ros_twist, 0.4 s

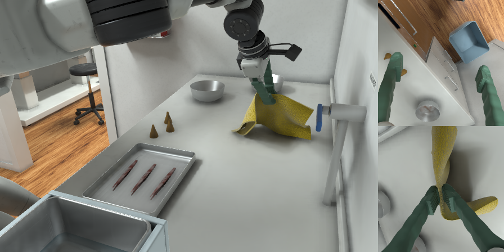R 763 -358 1026, 48 17 -86, -65 -59 -48, 5. L 355 18 1186, 0 0 -100, 0 100 0, 124. Camera 270 -977 1318, 35 83 -44, 92 -40 -3

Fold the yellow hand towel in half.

right_twist: {linear: {x: -0.119, y: -0.120, z: -0.091}, angular: {x: -0.31, y: 0.38, z: -0.07}}
right_gripper: {position: 0.000}
left_twist: {linear: {x: -0.001, y: -0.002, z: 0.000}, angular: {x: 0.00, y: 0.00, z: 0.00}}
left_gripper: {position: 0.124}
